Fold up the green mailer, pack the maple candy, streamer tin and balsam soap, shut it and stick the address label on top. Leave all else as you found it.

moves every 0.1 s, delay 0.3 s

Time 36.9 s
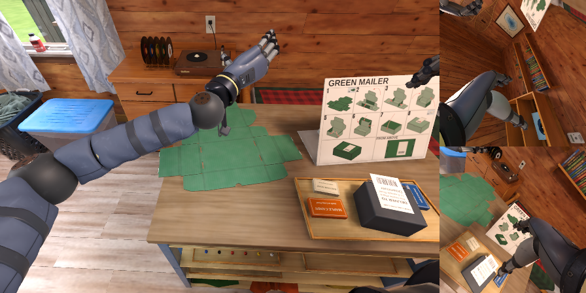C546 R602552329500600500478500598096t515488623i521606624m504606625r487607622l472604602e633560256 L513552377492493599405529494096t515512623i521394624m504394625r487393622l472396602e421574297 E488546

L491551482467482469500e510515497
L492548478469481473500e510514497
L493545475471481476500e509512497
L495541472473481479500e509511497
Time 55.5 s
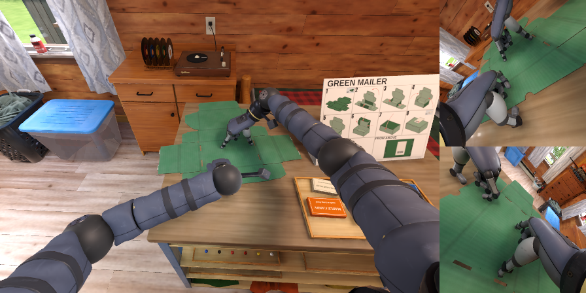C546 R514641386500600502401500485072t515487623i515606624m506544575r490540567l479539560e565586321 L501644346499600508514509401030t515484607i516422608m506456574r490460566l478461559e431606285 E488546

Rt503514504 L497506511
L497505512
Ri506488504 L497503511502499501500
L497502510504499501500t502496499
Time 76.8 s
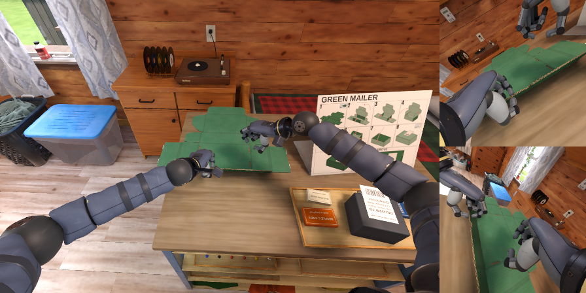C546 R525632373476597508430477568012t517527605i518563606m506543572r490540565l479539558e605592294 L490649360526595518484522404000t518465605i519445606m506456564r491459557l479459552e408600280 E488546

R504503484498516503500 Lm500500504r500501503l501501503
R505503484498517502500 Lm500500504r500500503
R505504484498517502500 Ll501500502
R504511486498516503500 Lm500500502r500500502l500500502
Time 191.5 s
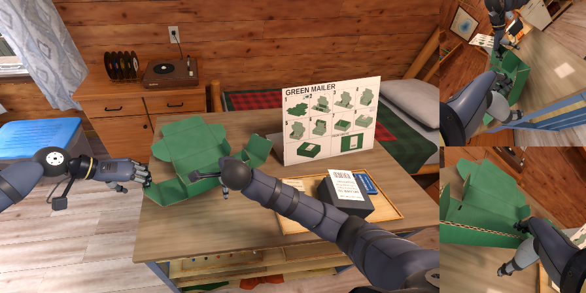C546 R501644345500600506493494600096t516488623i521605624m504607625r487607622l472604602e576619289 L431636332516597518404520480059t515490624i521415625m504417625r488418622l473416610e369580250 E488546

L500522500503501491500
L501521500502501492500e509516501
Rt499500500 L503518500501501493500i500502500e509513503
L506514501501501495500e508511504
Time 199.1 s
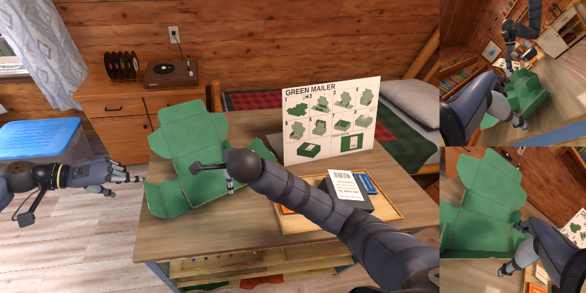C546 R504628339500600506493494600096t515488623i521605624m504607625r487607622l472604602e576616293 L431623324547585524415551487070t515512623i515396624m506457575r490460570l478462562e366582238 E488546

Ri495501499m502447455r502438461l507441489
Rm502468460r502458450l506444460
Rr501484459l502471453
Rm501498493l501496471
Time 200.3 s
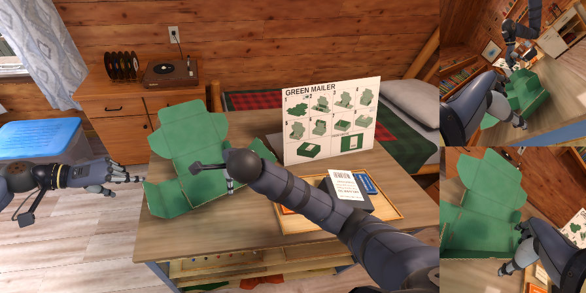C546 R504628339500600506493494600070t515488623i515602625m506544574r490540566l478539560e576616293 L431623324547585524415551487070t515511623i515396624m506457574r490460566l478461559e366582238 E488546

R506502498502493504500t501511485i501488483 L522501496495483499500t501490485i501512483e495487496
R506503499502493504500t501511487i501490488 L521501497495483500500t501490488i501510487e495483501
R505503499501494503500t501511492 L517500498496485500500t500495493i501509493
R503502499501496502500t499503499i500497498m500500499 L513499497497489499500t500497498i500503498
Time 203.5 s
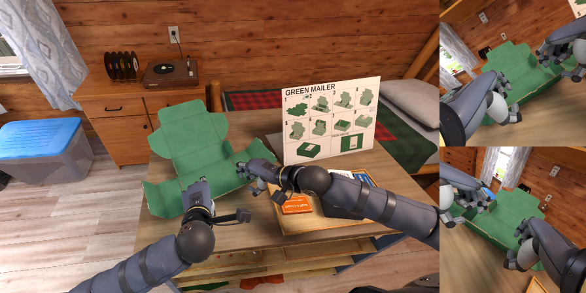C546 R517635336462592509443469576020t517522606i517571607m506543575r490540566l479540559e618594272 L489635322515592536528531409020t517478606i517428608m506457575r490460566l478461559e419627252 E488546

R496525508 L495525508502499501500i500505500
R496518507t500502500 L497517507
R497514506 L497515506
R498513505t499500499i500497499m500500499 L498513504t500501500i500503499m500500499r500500499
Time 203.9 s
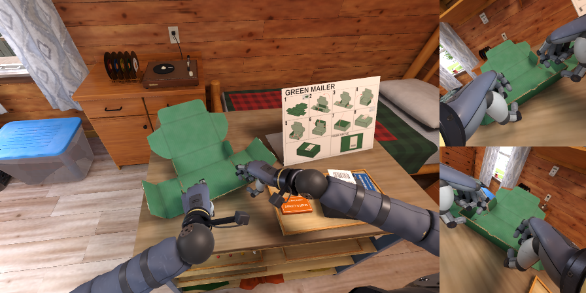C546 R516640337461591511444467576015t517526606i517567607m506543575r490540566l479540559e616597272 L488641324514591538529533410015t517474606i517432608m506457575r490460566l478461559e417627251 E487546

R498508503t500501500i500499501m500501500 L498508503i500501500r500500499
Rt500502499i500498499m500500499 Li500502499
Rt501506498i501495498m500500497r500500497l500500498 L499504500500500500500t501496499i501505498m500500498r500500498l501499498
R500503501499500501500t500500501i500501500m500500501r500500501l500499501 Lt501498500i500499500m500500501r500500501l501500501
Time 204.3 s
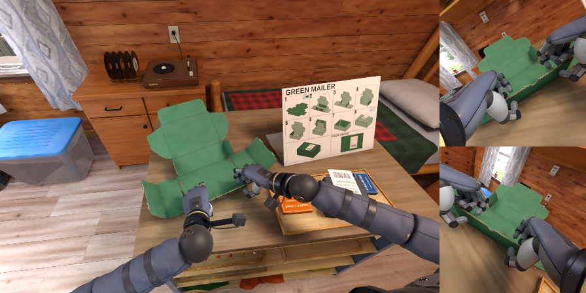C546 R514647340460591512444466575012t517528606i518566607m506543574r490540566l479539559e613601272 L487647327513591539529534411012t517473606i517435608m506457574r490460566l478461559e416627249 E488546

Rt500498501m500500501r500500501
Rm500500502
Rl500500501 L500503501
Rt500504500i500496500 Lt500496500i501505500
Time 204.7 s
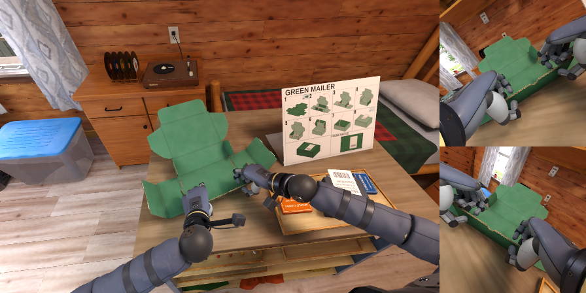C546 R514647341460591513444465575006t518531605i518562606m506543572r490540565l479539558e613602272 L487647327513591540529535411009t518471606i518438607m506457573r490460565l479461558e416627250 E488546

Rl500501500
Rt500504500i500495500 Li500505500
Rt500502500i500495500 Lt500498500i500505500
Rt500502500 Li500505500
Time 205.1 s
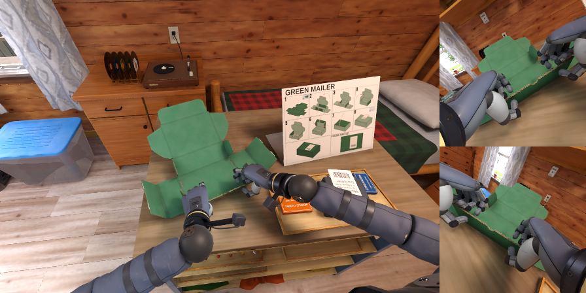C546 R514647341460591513444465575008t517530606i518564608m506543574r490540566l479538560e613602272 L487647327513591540529535411008t518469606i518437608m506457574r490460565l479461560e417627250 E488546

Rt500502500i500495500 Lt500498500i501505500
Rt500502500i500495500 Lt500497500i501505500
Rt500503500i500495500 Lt500497500i501505500
Rt500503500i501495500 Lt500497500
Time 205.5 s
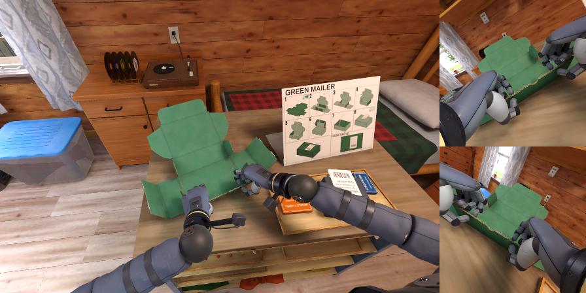C546 R514647341460591513444465575002t517534606i518559608m506543574r490540566l479539559e613602272 L487647327513591540529535411002t518466606i518443608m506457574r490460565l479461560e417627250 E488546

Rt500501498i500498498 Lt500499498i500502498m500499499r500500501
Rt501506495i501494495m500500497r500500498l500500498 Lt501492495i501507495m500500497r500500498l500499498
Rt502513492i503489492r500500497 Lt502486491i503512490r500500497l500500497
Rt502515491i503488492m500500497l501500497 Lt502484490i503513490m500500497
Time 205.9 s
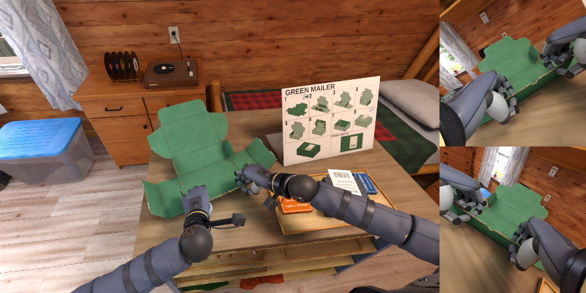C546 R514647341460591513444465575000t517536607i519553608m506543574r490540566l479539559e613602272 L487647327513591540529535411000t518464607i519448608m506457574r490460565l479461560e416627250 E488546

Rm500500497r500500497 Lt501483490i503515490m500500497r500500497l501500497
Rt502517491i503486492m500500497r500500497l501501498 Lm500500497r500500497
Rm500500497r500500497l500500498 Lm500500497l501499498
Ri503486491m500500497r500500497l500500498 Lm500500497r500500497l500500498
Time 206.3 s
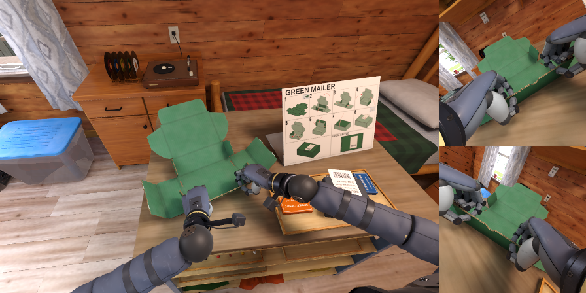C546 R514647341460591513444465575000t518537605i519551606m506544571r490540563l479539557e613602272 L487647327513591540529535411000t518463605i519449606m506456571r490459563l479461557e417627250 E488546

hold
R498503499t502517490m500500497r500501497l500501498 L498503500m500500497r500499497l500500498
R488503496499502499500 L489503499499503500500
R477503491499505499500m500500497l500501498 L478502498499505500500m500500497l500499498e471491494
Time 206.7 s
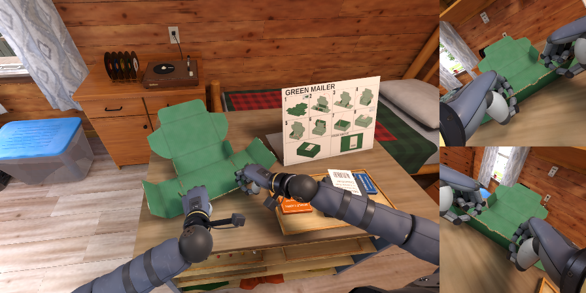C546 R514647341459591512444465575000t518537606i519551607m507544567r490540560l479540554e613601272 L487647327513591540529535411000t518463606i519449607m506456567r490460559l479460554e416627250 E488546

R471503487499506500500 L471502496500506500500m500499498r499499499e464487491
R469503486500507500500m500501498r499501499l500501499 L471502495500507500500
R471503484500507500500 L473502494499508500500
R474503481499507500500 L475502493499508500500m500500499r500499499l500499500
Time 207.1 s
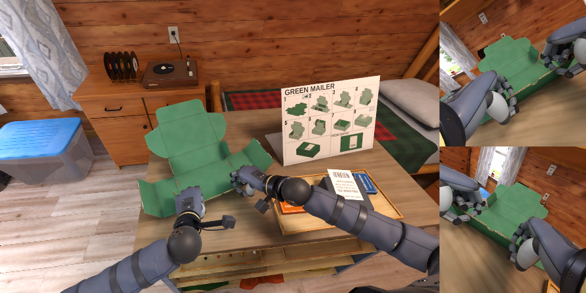C546 R509647339460591514448465578000t518537606i519551606m507544564r490541557l479541552e609607270 L481647326515591539526535410000t518463606i519449607m506456564r490459557l479460552e410626248 E487546

R475502479499507499500r500501499l500500499 L476502490499508500500
R476502476499507499500 L477502487499509500500
R479502473499508500500 L478502484499509500500
R483502474499507500500e476516472 L482502482499509500500e471478484
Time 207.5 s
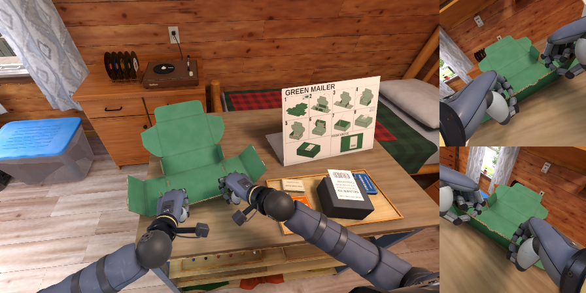C546 R499647332462591518457465583000t518537606i519551606m507545562r490542556l478542551e597620262 L470647323519591538516535408000t518463606i520449607m506455563r490458556l478459551e396620242 E488546

R490502483500504500500e486509483 L490502487499506500500
R496502494500502499500e495503494 L497502495
Re499500500
hold
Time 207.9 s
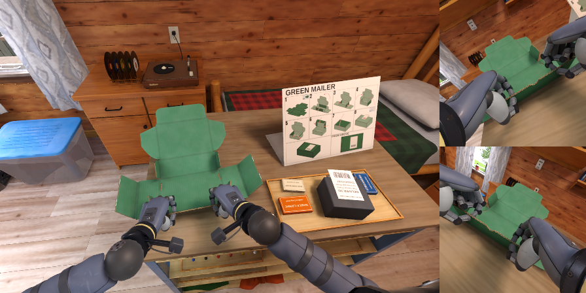C546 R491647323464591522466465587000t518537606i519551607m507545562r490543556l478542551e586629251 L461647317523591535505535407000t518463606i520449607m506455562r490457556l478459551e384611235 E488546

hold
R500500500500500500500 L500500500500500500500
hold
hold
hold
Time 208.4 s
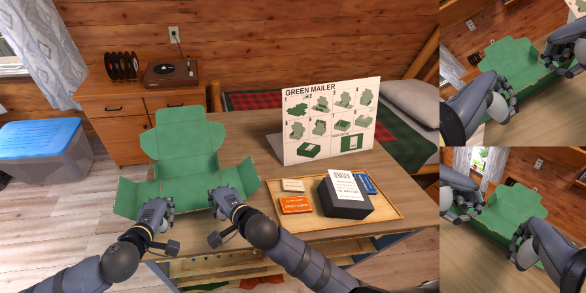C546 R491647322464591523467465587000t518537606i519551607m507545562r490543556l478542551e584630249 L461647316523591535505535406000t518463606i519449607m506455562r490457556l478459551e382610234 E488546

hold
Rt501509495i502492496 Lt501491495i502508495
Rt500499500i500499500 Lt500501500i500501500
Rt500498500i500501500 Lt500502500i500499500
Rt500497500i500503500 Lt500503500i500497500
Rt500496501i499504500 Lt500504501i500496500
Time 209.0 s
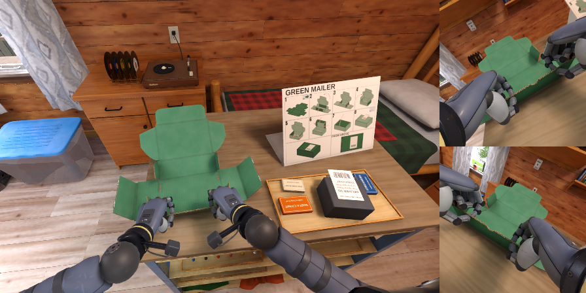C546 R491647322464590523467464587000t518537606i519551607m507545562r490543556l478542551e584630249 L461647316523591535505535407000t518463606i519449607m506455562r490457556l478459551e382610233 E488546

Rt500493500i499510500m500499503r500499502l500499501 Lt500507501i499489500m500500502r500501502l500501502
Rt499487500i498517500m500499507r500497503l501498505 Lt499514500i498482500m500501507r500501504l500501504
Rt497482504i497523503m500498507r500498506l501499504 Lt498516502i497479500m500501509l500501503
Rt497484512i497525515m500500506r500499504l501498504 Lt498510501m500501507r500501506l501501505
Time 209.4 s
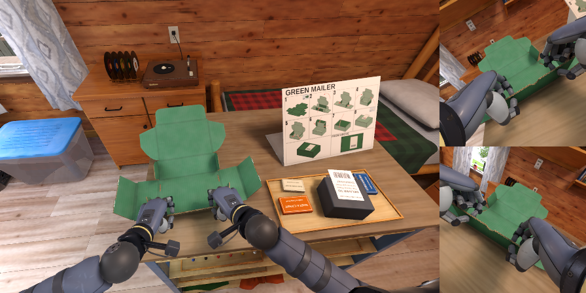C546 R491647322464591523467465587002t518533607i519555607m507545563r490543556l478542551e584630249 L461647316523591535505535406003t518467607i519445607m506455563r490457556l478459551e382610233 E488546

Rt498478516i498524517m500500505l500499505 Lt498505500m500500505l501501504
Rt499474511i500524510r500500502l500500505 Lm500500503r500501505l501501504
Rt501480504i500516502r500500502l500501505 Lt500501499m500500502r500500502l500500502
Rt501490500r500500502 Lr500500502
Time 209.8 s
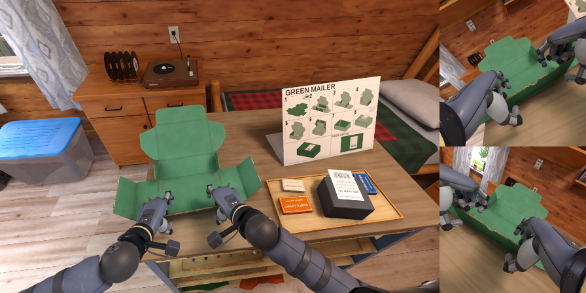C546 R491647322464591523467465587031t516515612i515580614m507543570r490540561l479540555e584630249 L461647316523591535505535406028t516483608i516424607m506457571r490459561l478460555e382610234 E488546

Rt500496499m500500501r500500502l501500500
Rr500500502 Lr500501501
Rr500500502
Rt500499500
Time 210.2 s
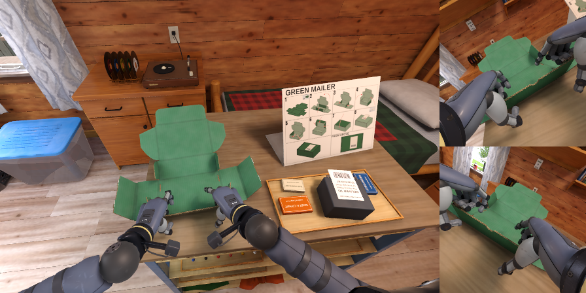C546 R491647322464591523467465587069t516490623i515605624m507543573r490540564l478539561e584630249 L461647316523591535505535406030t516484607i516422607m506457574r490459565l478461559e382610234 E488546

hold
hold
hold
hold
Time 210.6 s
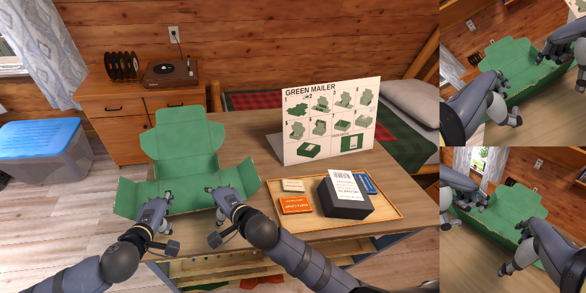C546 R491647322464591523467465587071t515488623i515605624m507543574r490540566l479539560e584630249 L461647316523591535505535406030t516484607i516422607m506457574r490460566l478461559e382610233 E488546

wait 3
R501490495499499500500 L501493496
R503473487 L503480490499501500500
R502465488501495498500 L501471487500503501500
R498471498503489496500 L495469489500506502500
R495480510504485494500 L489475495500509503500
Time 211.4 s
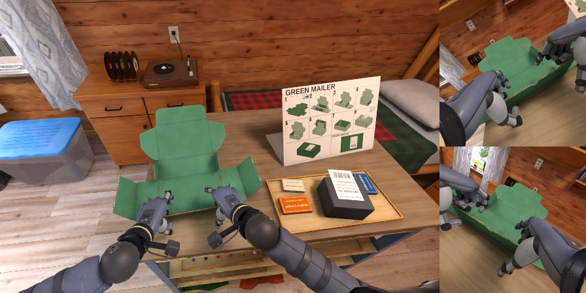C546 R491646321464591522466465587071t515488623i515605624m507543574r490540566l479539560e585630249 L461646315523591535505535406030t516484607i516422607m506457574r490460566l478461559e381609233 E488546

R494487516504483493500 L485483501500511503500
R494491518504483494500 L483488504500512503500
R494491517504483494500 L482490505500513504500
R494490516504483494500 L482490505500513504500
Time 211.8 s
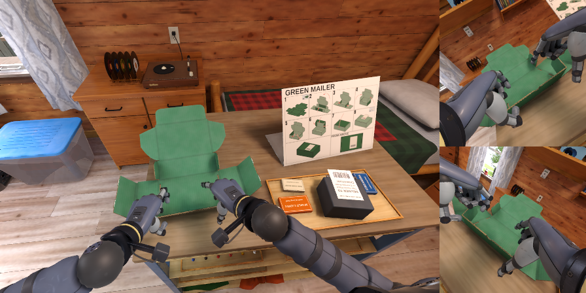C546 R491635320465591521456464582071t515488623i515605624m507543574r490540566l479539560e588627260 L460636312524591533498535406030t516484607i516422607m506457574r490460566l478461559e375602234 E488546

R494491516504483494500 L482490505500513504500
R494492517504484494500 L482490505500513504500
R494493517504484494500 L482490505500513504500
R493495517504484494500 L483491505500513503500
